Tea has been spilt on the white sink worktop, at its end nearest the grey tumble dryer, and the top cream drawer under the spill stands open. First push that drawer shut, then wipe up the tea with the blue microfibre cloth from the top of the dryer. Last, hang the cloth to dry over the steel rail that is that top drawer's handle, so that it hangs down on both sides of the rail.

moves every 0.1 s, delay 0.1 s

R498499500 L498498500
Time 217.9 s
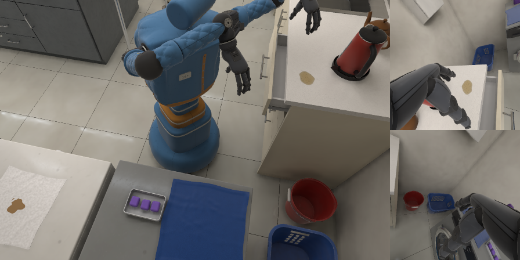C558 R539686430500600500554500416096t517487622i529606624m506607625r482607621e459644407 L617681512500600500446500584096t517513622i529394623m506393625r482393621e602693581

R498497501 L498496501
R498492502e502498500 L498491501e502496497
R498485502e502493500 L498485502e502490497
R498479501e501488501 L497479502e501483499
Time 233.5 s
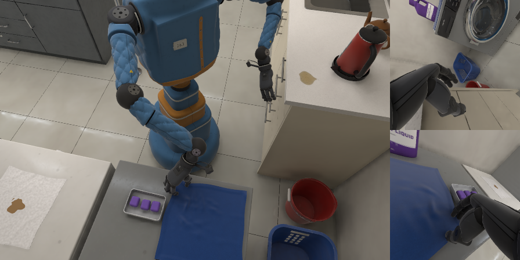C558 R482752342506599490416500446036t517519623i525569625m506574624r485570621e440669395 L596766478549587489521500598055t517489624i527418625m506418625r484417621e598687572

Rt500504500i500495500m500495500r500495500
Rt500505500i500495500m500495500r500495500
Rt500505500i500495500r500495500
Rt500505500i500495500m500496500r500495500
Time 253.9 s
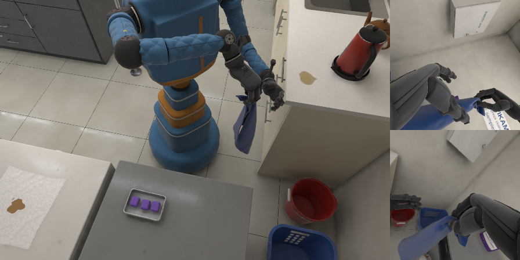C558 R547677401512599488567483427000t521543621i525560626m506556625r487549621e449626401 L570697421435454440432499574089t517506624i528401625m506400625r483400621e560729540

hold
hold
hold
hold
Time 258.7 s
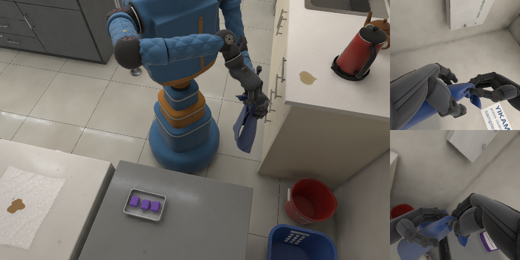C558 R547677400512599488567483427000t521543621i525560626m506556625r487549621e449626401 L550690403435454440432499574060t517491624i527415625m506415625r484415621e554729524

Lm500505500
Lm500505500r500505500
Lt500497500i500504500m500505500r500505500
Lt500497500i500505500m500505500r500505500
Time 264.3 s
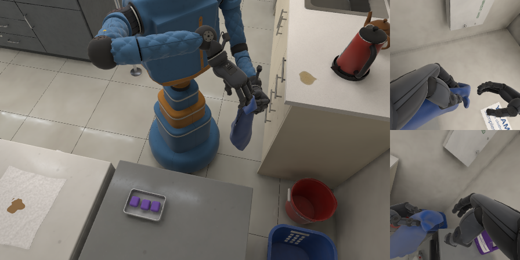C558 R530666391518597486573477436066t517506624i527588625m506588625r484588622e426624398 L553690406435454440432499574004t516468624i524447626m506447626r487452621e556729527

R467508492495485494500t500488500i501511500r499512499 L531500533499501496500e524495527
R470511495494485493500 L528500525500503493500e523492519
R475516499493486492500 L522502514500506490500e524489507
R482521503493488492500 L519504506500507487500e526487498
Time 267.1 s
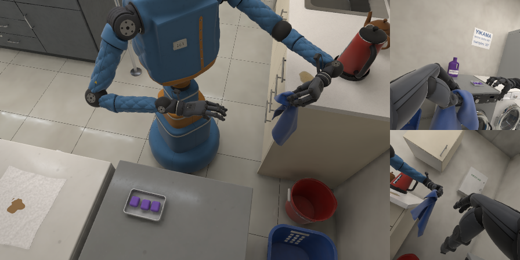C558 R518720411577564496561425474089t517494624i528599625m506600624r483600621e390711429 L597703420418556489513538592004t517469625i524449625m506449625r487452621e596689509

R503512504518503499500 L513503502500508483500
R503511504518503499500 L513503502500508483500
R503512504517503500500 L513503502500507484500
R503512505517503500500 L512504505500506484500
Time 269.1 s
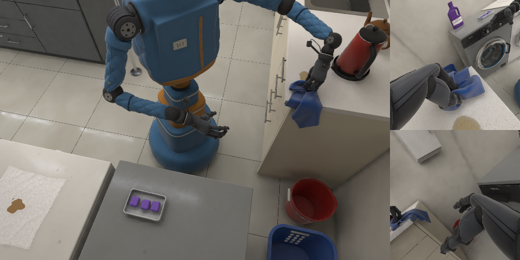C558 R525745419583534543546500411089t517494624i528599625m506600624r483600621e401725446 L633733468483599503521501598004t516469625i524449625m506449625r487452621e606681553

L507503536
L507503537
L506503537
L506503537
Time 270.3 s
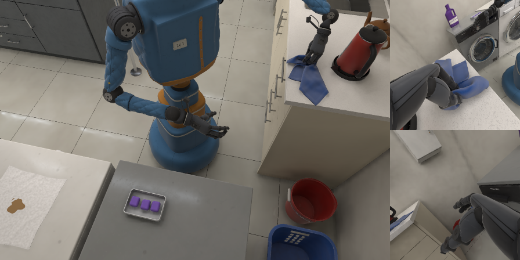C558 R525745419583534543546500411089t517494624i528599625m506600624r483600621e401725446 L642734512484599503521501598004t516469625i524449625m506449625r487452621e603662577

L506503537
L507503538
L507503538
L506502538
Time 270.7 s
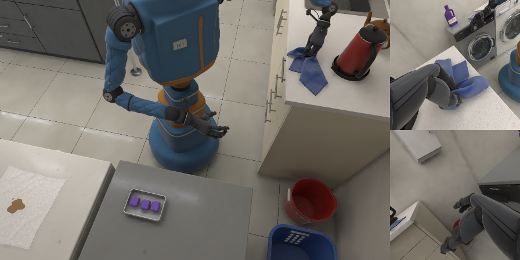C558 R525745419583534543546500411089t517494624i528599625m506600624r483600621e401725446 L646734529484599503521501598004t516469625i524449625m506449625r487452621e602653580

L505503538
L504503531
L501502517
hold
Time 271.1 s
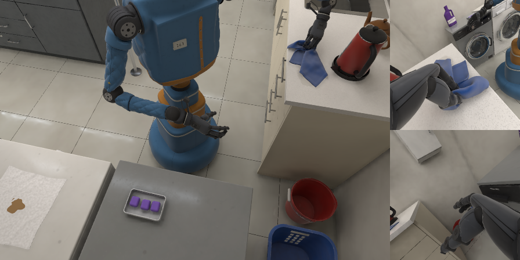C558 R525745419583534543546500411089t517494624i528599625m506600624r483600621e401725446 L649734540484599503521501598004t516469625i524449625m506449625r487452621e602651581

hold
hold
hold
hold
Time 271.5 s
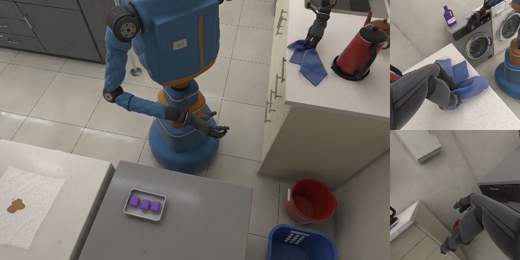C558 R525745419583534543546500411089t517494624i528599625m506600624r483600621e401725446 L649734540484599503521501598004t516469625i524449625m506449625r487452621e602651581

L495481502497500504500
L492459501494500507500
L491449496492500507500e496482506
L490449490492500507500e493491510
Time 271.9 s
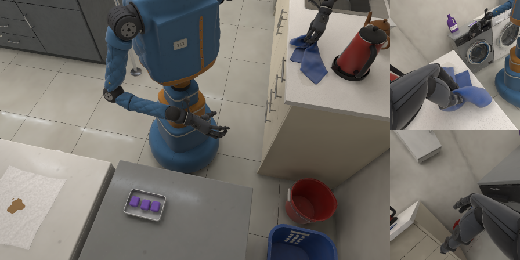C558 R526745420583534543546500411089t517494624i528599625m506600624r483600621e401725446 L647723540478597497521508597004t516469625i524449625m506449625r487452621e601646582

R499499500 L489453483491501506500e494498510
L489457477490501506500e495500507
L489460471490501505500e498500503
L489461468490501505500e498503502
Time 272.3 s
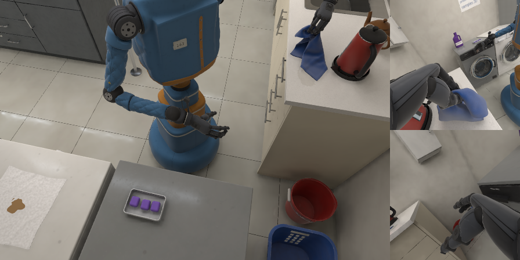C558 R526745419583534543546500411089t517494624i528599625m506600624r483600621e401725446 L642701529468593482521525595004t516469625i524449625m506448625r487452621e598643586

L488461467489501505500e499504501
L488461467489500504500e501505500
L488461467489500504500
L488461467490501504500
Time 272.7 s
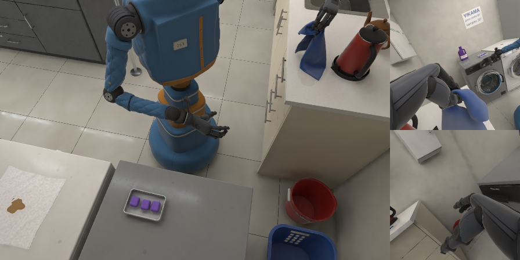C558 R526745419583534543546500411089t517494624i528599625m506600624r483600621e401726446 L637684514462587468519541589004t516468625i524448625m506448626r487452621e598645586

L487463467490501504500
L485465467490501505500
L482467466491501504500
L479470465492501504500
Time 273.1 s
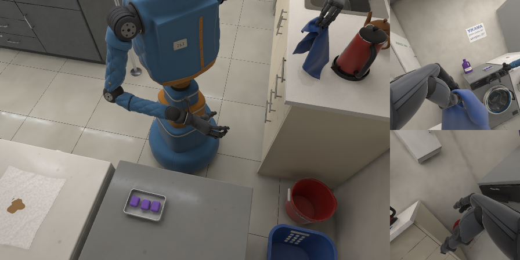C558 R526745419583534543546500411089t517494624i528599625m506600624r483600621e401726446 L632670500456580459518553583004t517468625i524448625m506448626r487452621e600647584

L475473465493501504500
L472475465494501504500
L469478465494502504500
L468481465495502503500
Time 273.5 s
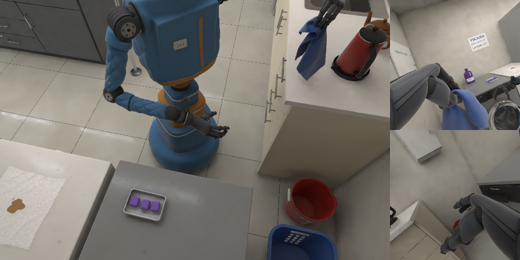C558 R526745419583534543546500411089t517494624i528599625m506600624r483600621e401726446 L619658482450572452517562577003t517468625i524448626m506448626r487452621e602651580

L467486466497501503500e508508487
L465489468498501502500e506505488
Re500500498 L464495471499501501500e505504488
L464501473
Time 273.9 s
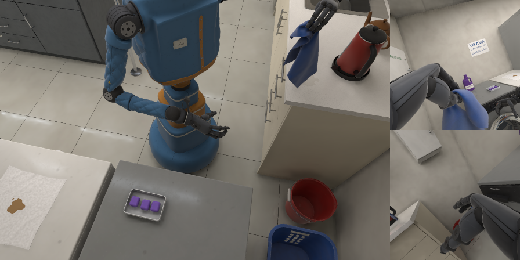C558 R526745419583534543546500411089t517494624i528599625m506600624r483600621e401725446 L607653469447570451516565575003t517468625i524447626m506448626r487452621e605654576

L463505475502500500500
L463509477503500500500
L463511479503500499500
L463510479504500499500
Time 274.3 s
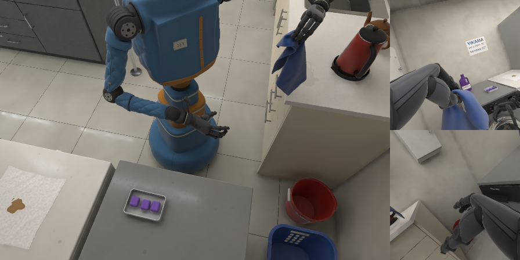C558 R526745419583534543546500411089t517494624i528599625m506600624r483600621e401725446 L589658457447572455517561577003t517468625i524448626m506448626r487452621e607657569

L464509480503500499500
L467509481503499499500
L473508485
L480506489
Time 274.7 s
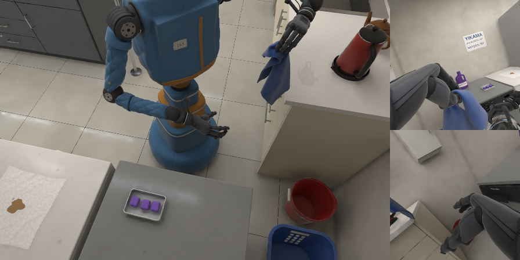C558 R526745419583534543546500411089t517494624i528599625m506600624r483600621e401725446 L576662449448574458517557580003t517468625i524448626m506448626r487452621e609659562

L484506492
L486504493
L491502496
hold
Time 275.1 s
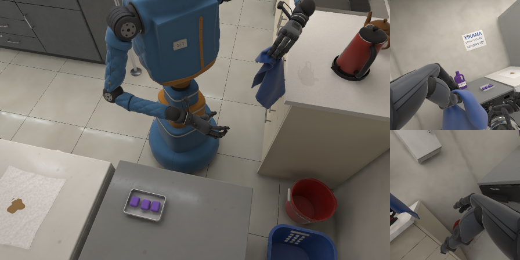C558 R526745419583534543546500411089t517494624i528599625m506600624r483600621e401725446 L570665445448574458517557580003t517468625i524448626m506448626r487452621e610660559

hold
hold
hold
hold
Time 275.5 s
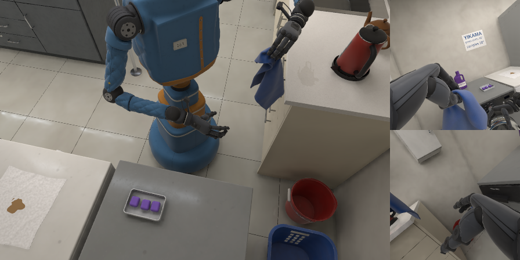C558 R525745419583534543546500411089t517494624i528599625m506600624r483600621e401725446 L570665445448574458517557580003t517468625i524448626m506448626r487452621e610661558

hold
hold
hold
hold
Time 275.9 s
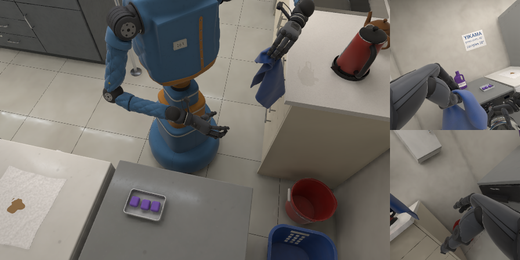C558 R525745419583534543546500411089t517494624i528599625m506600624r483600621e401725446 L570665445448574458517557580003t517468625i524448626m506448626r487452621e610661558

hold
hold
hold
hold
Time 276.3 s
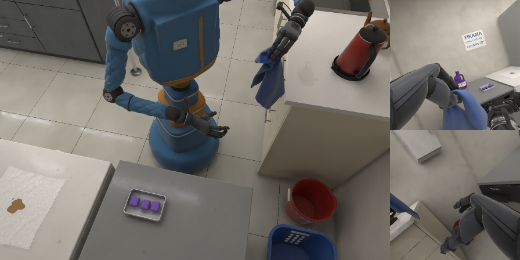C558 R525745419583534543546500411089t517494624i528599625m506600624r483600621e401725446 L570665445448574458517557580003t517468625i524448626m506448626r487452621e610661558

hold
hold
hold
hold
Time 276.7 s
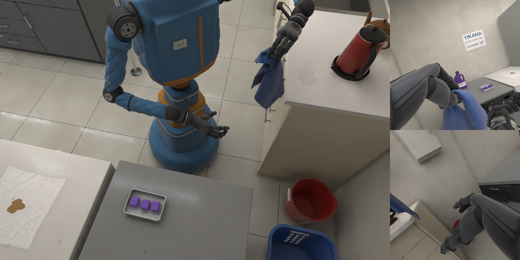C558 R525745419583534543546500411089t517494624i528599625m506600624r483600621e401725446 L570665445448574458517557580003t517468625i524448626m506448626r487452621e610661558

hold
hold
hold
hold
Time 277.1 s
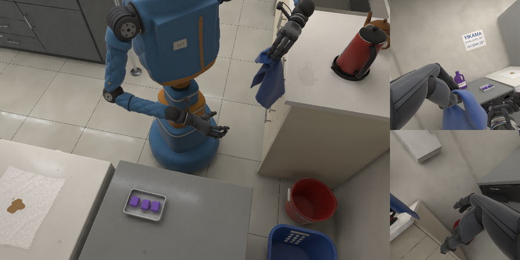C558 R525745419583534543546500411089t517494624i528599625m506600624r483600621e401725446 L570665445448574458517557580003t517468625i524448626m506448626r487452621e610661558

hold
hold
hold
hold
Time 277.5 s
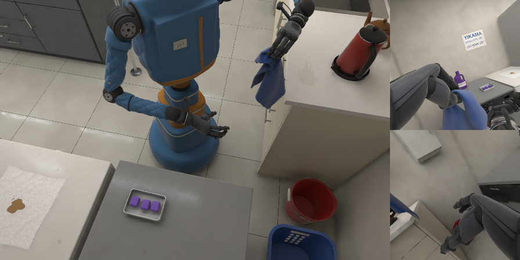C558 R525745419583534543546500411089t517494624i528599625m506600624r483600621e401725446 L570665445448574458517557580003t517468625i524448626m506448626r487452621e610661558

hold
hold
hold
hold
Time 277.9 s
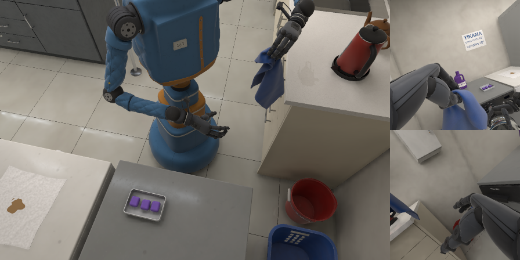C558 R525745419583534543546500411089t517494624i528599625m506600624r483600621e401725446 L570665445448574458517557580003t517468625i524448626m506448626r487452621e610661558

hold
hold
hold
hold
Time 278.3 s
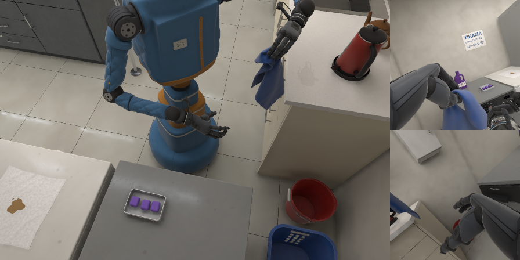C558 R525745419583534543546500411089t517494624i528599625m506600624r483600621e401725446 L570665445448574458517557580003t517468625i524448626m506448626r487452621e610661558

hold
hold
hold
hold
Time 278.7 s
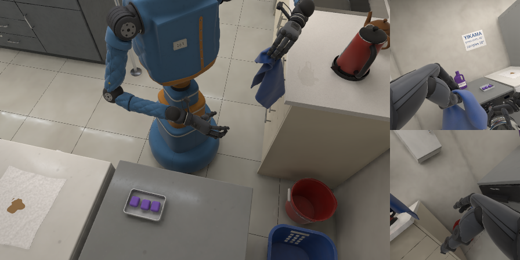C558 R525745419583534543546500411089t517494624i528599625m506600624r483600621e401725446 L570665445448574458517557580003t517468625i524448626m506448626r487452621e610661558

hold
R502498502501500499500i500501500m500499500r500499500
R519495508502500496500t500501500i500501500r500498500
R538492514504500492500t500508502i500496501m500497501r500496500
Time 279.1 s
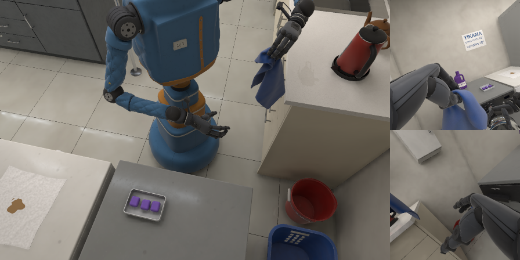C558 R529744421584531544546500411089t517494624i528600625m506599624r483599621e404727447 L570665445448574458517557580003t517468625i524448626m506448626r487452621e610661558

R547490517505500491500t500504500i500496500m500496500
R548490518505500491500m500495500r500495500
R547490518505500491500i500499499
R545490517504500491500t500501499i500497499m500495500r500495500
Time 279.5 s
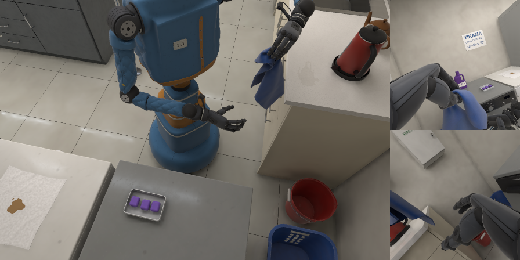C558 R551740428587516546547501412080t517499624i528596625m506594625r483594621e423731450 L570665445448574458517557580003t517468625i524448626m506448626r487452621e610661558

R541491515503500493500t500503500i500496500
R535492513502501495500t500504500i500495500m500495500r500495500
R530493511t500504500i499495500m500496500r500496500
R527494510501500500500t500506500i500495500m500495500r501494500
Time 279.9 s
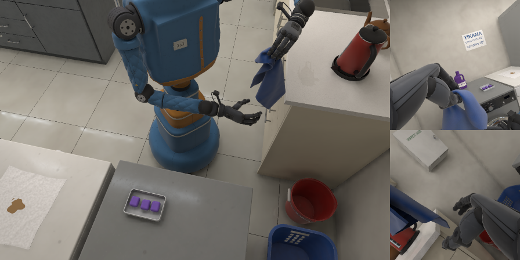C558 R566737434588507546546500411072t517502624i528591625m506589625r484590621e436730451 L570665445448574458517557580003t517468625i524448626m506448626r487452621e610661558

R525494509t500503500i500495500m500495500r500495500
R524494508t500505500i500495500m500495500r500495500
R525494508i500495500m500495500r500495500
R523494508i500495500m500496500
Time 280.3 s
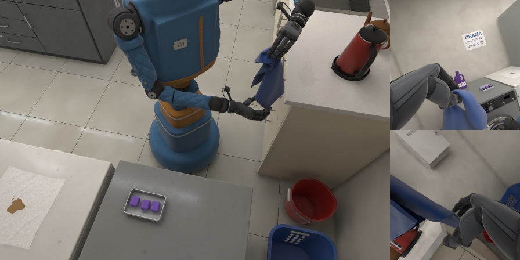C558 R579734438588507547547501412059t517508624i527584625m506583625r484583621e451728455 L570665445448574458517557580003t517468625i524448626m506448626r487452621e610661558

R513496505t500503500i500496500
R503497502t500504500
hold
Ri500498500m500499500
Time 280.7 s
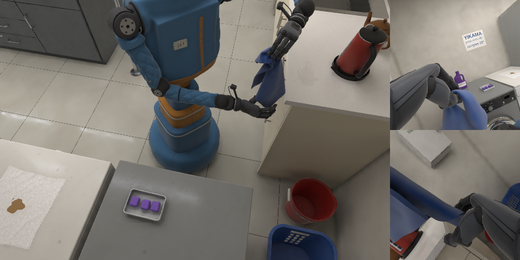C558 R583734440588507546547501411053t517511624i527580625m506580625r484581621e455727457 L570665445448574458517557580003t517468625i524448626m506448626r487452621e610661558

Rt500506500i500495500m500497500
Rt500501500i500499500m500500499
R499499500i500501500m500501500
hold
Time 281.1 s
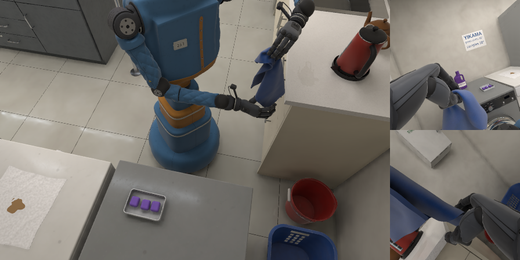C558 R583734440588507546546501411047t517515624i526578625m506579624r484581621e455727457 L570665445448574458517557580003t517468625i524448626m506448626r487452621e610661558

hold
Ri500501500
hold
hold
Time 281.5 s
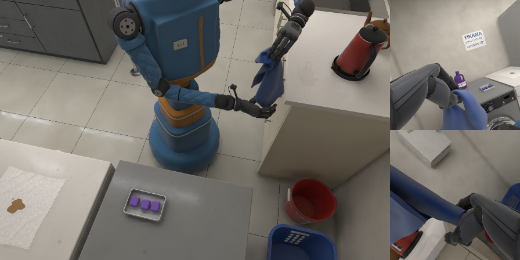C558 R583734440588507546547501411050t517513624i527580625m506580625r484581621e455727457 L570665445448574458517557580003t517468625i524448626m506448626r487452621e610661558

hold
hold
hold
hold
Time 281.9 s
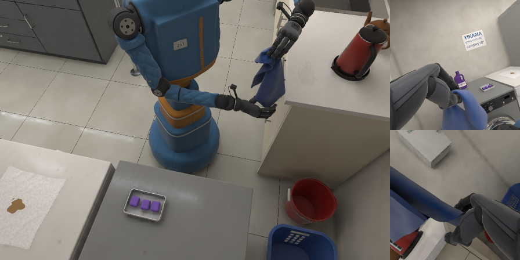C558 R583734440588507546547501411050t517513624i527580625m506580625r484581621e455727457 L570665445448574458517557580003t517468625i524448626m506448626r487452621e610661558

hold
Rt500501500i500499500m500499500
Rt500505500i500495500m500495500r500495500
hold
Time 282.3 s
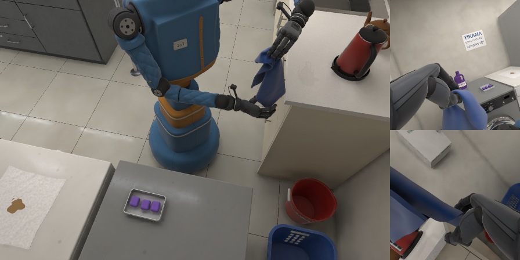C558 R583734440588507546547501411049t517514624i527579625m506580625r484580621e455727457 L570665445448574458517557580003t517468625i524448626m506448626r487452621e610661558

Rt500505500i500495500m500495500r500495500
Rt500504500i500495500m500495500r500495500
Rt500504500i500495500m500495500r500496500
Rt500504500i500495500m500495500r500496500
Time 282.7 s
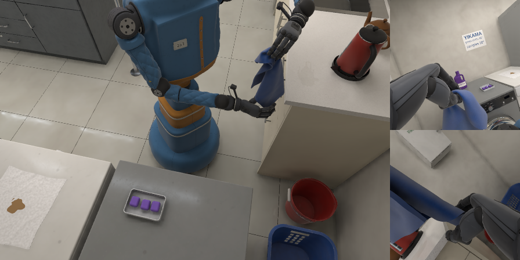C558 R583734440588507546547501411037t517519624i526573625m506573625r485574621e455727457 L570665445448574458517557580003t517468625i524448626m506448626r487452621e610661558

Rt500505500i500495500m500495500r500496500
Rt500505500i500495500m500495500r500496500
Rt500505500i500495500m500495500r500496500
Rt500505500i500495500m500495500r500496500
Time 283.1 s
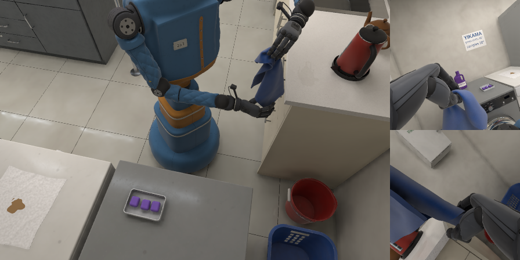C558 R583734440588507546547501411025t517525624i525566625m506567625r485569621e455727457 L570665445448574458517557580003t517468625i524448626m506448626r487452621e610661558

Rt500505500i500495500m500495500r500496500
Rt500506500i499495500m500495500r500496500
Rt500506500i499495500m500495500r500496500
Rt500506500i499494500m500494500r500496500
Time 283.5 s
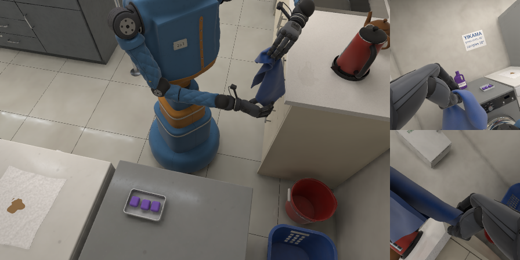C558 R583734440588507546547501411013t517531624i525560625m506561625r486564621e455727457 L570665445448574458517557580003t517468625i524448626m506448626r487452621e610661558

Rt500506500i499494500m500494500r500496500
Rt500506500i499494500m500494500r500496500
Rt500506500i499494500m500494500r500496500
Rt500507499i499493498m500494499r500496500
